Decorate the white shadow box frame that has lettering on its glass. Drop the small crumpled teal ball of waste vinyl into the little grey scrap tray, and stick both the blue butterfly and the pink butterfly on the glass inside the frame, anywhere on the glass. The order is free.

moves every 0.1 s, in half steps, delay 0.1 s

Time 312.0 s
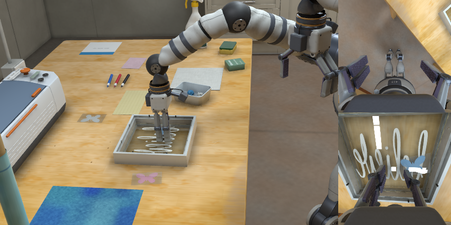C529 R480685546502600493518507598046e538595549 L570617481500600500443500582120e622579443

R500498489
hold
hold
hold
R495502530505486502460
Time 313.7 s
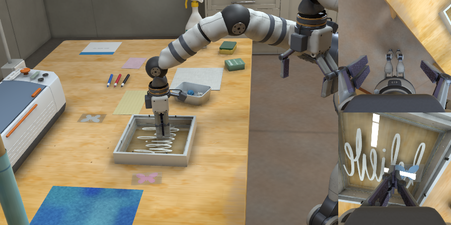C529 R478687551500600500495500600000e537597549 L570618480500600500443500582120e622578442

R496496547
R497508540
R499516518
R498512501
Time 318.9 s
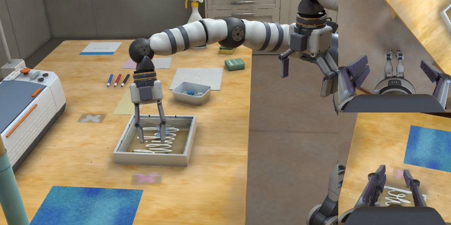C529 R474657499505591460400504497046e534605547 L570617481500600500443500582120e622578443

R502508499 L500506500
R502524499502500499500e497508499 L497522499501500497500e487530490
R499544498e494522501 L497540497e478556483
R500560500501500497500e492532506 L497554497e476572480
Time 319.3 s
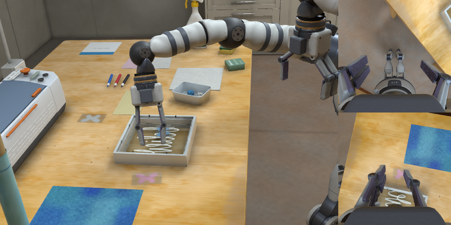C529 R474661499505592460400504497046e534605547 L569621480501600501443500582120e622580442

R500554500e494526511 L500556500e483568481
R503548501e494528511 L503550501e486562487
R500544500e496530510 L503546501e487558490
R500536500e497530508 L500540500e491552493
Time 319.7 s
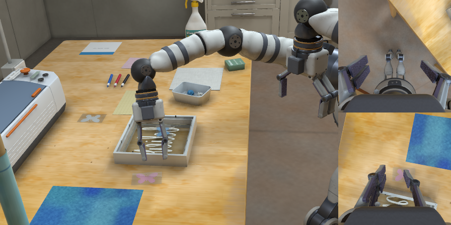C529 R474673499506592460400505497046e532612549 L569632480501600501443500582120e617594438

R500536500e497530508 L501542502e491550493
R500532500499500503500e498528510 L501536502e491546495
R499520498e499524509 L501524502499500503500e493540499
R500506500 L503510501e496524500
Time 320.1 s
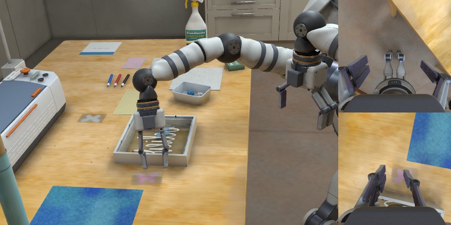C529 R474680499505591460400504497046e531618551 L569640480501600500443500582120e615604437

hold
hold
hold
hold
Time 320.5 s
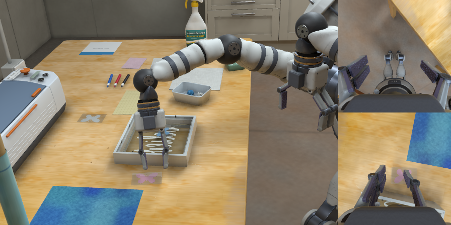C529 R474680499505591460400504497046e531619551 L570640480499600500443500582120e615607437

R499520503500498500500
R495536504500496500500
R493540505
R494530501500498500500
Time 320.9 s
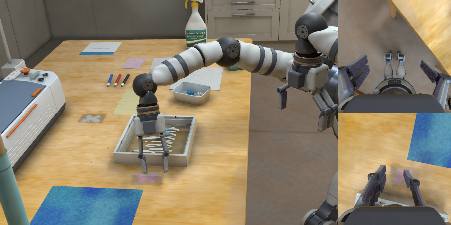C529 R473684499505591460400504495046e531621551 L570640480500600500443500582120e615607437

R496518500 L500500500
R496510500
hold
hold
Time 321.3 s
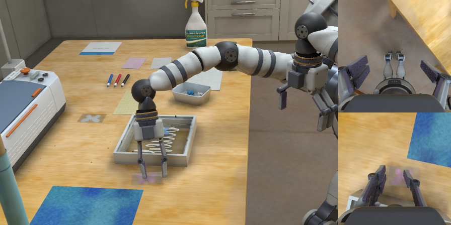C529 R472688499506591460400504494046e529624551 L570640480500600500443500582120e615607437

hold
R500506500
R500512500
R498510501
R494506501
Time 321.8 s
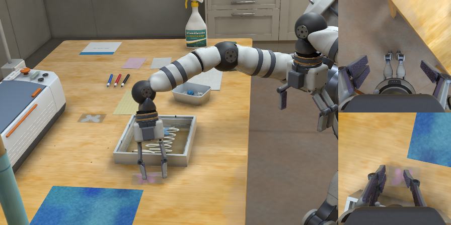C529 R472688499505591460400504495046e529624551 L570640480500600500443500582120e615607437

R491506499
R488506498
hold
R493506499
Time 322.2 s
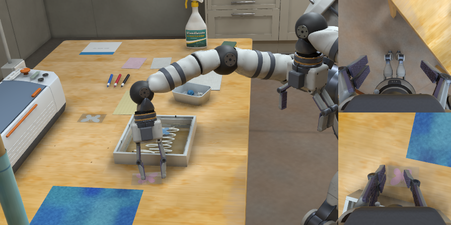C529 R471688499507591460400505495046e529627550 L570640480499600500443500582120e615607437

hold
R497504499
R497502499
R499500498
hold
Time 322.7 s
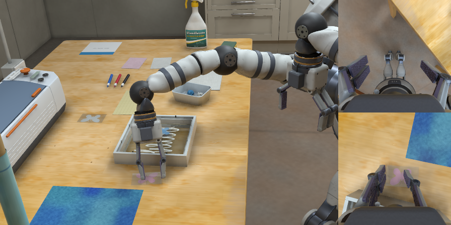C529 R471688499506591460400505495046e529627550 L570640480500600500443500582120e615607437

R497498499
R497496499
hold
R497496499
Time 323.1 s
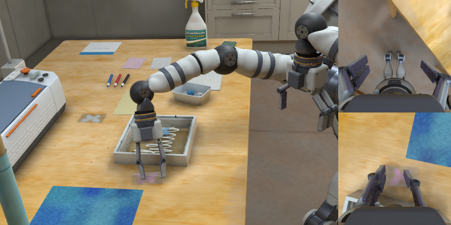C529 R471688499506592460400504495046e529626550 L570640480500600500443500582120e615607437

R497496499
hold
hold
hold
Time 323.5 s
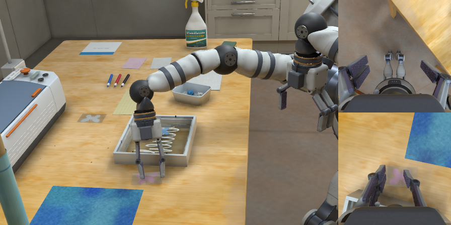C529 R471688499506591460400504495046e529626550 L570640480500600500443500582120e615607437

R504500500
R508500499
R509502501
R505506502
R501508502
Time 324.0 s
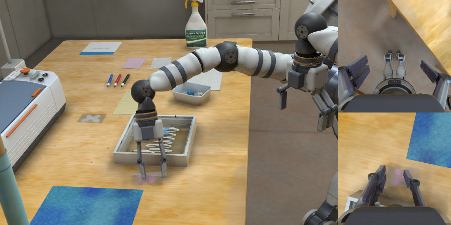C529 R472688499505591460400504495046e529625550 L570640480500600500443500582120e615607437

R500510500
R497508499
R493510499
R489510500
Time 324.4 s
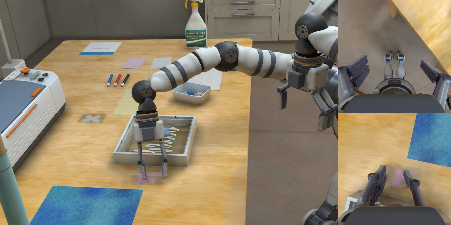C529 R472688499506591460400504495046e529625551 L570640481499600500443500582120e615607437

R488510498
hold
hold
hold
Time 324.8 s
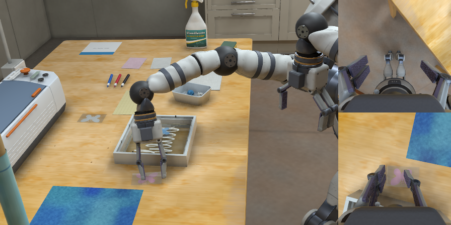C529 R471689499507591460400505495047e528628549 L570640481499600500443500582120e615607437

R491510499
R488510498
R488508498
hold
R491506499
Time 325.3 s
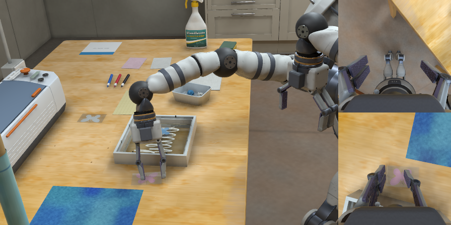C529 R471689499507591460400506495047e528629549 L570640480499600500443500582120e615607437

R494504501
R496502500
R497500499
R497498499
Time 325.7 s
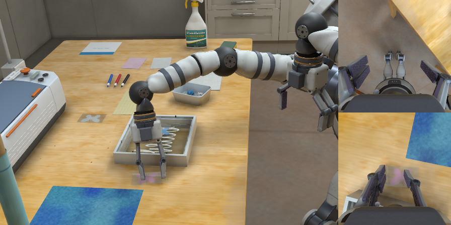C529 R471689499507591460400505495047e528628549 L570640480500600500443500582120e615607437

hold
R497496499
hold
R495496498
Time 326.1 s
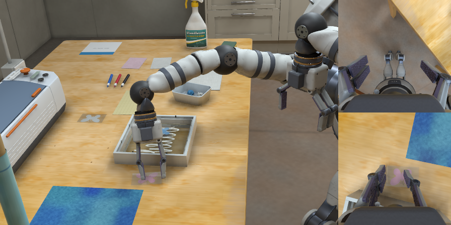C529 R471688499506591460400504495046e529627550 L570640480500600500443500582120e615607437

R497498499
hold
hold
hold
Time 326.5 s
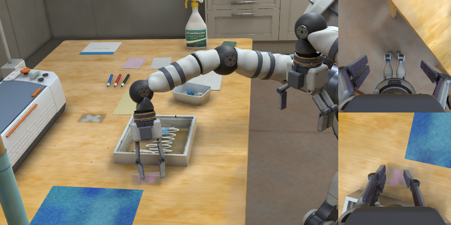C529 R471688499506591460400504495046e529627549 L570640480500600500443500582120e615607437

R504500500499500503500
R512502502
R512506502500500504500
R504510500500500504500
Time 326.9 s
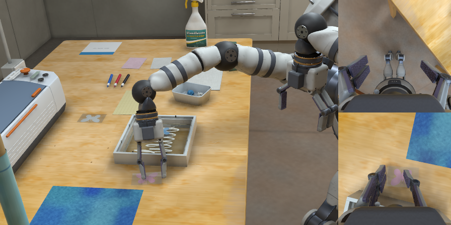C529 R472688499504591459400502495046e529624551 L570640480500600500443500582120e615607437

R496512500
R488516498
R484516498
R480516500
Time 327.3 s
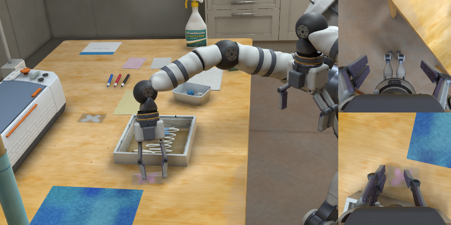C529 R472688499504591459400502494048e530623551 L570640481499600500443500582120e615607437

R478516500
R480516500
R478516500
R476514499501500506507
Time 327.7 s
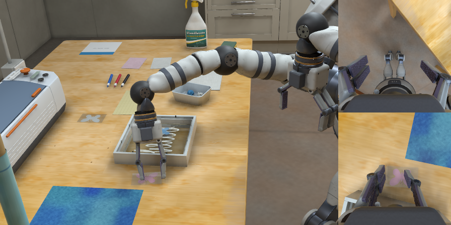C529 R471688499506591460400504495049e528627550 L570640480499600500443499582120e615607437

R474514500
hold
R474512500498500512500
hold
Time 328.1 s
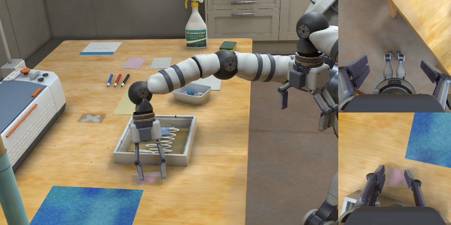C529 R471689499507591460400505495050e528630548 L570640481499600500443499582120e615607437

hold
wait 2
R481512502
R486510502
R489508500499500509500
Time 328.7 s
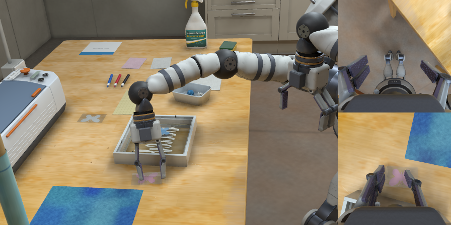C529 R471689499506591460400504495050e528629549 L570640481499600500443499582120e615607437

R494506501
R494506501500500504500
R496504500
R496502500
